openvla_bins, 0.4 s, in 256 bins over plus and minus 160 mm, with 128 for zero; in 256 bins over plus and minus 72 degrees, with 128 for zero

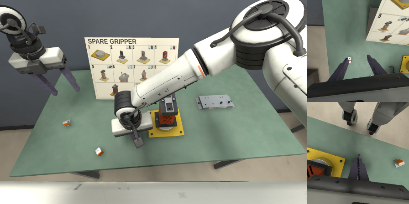R -69 158 545, 0 58 81, -97 19 -13, 5. L -352 -49 512, 0 58 82, 97 -20 14, 74. Base. Head 0 54. Camera 1358, 0 -58 -81

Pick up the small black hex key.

127 121 116 128 128 128 0 128 128 128 128 128 128 147 128 128 128 128 128
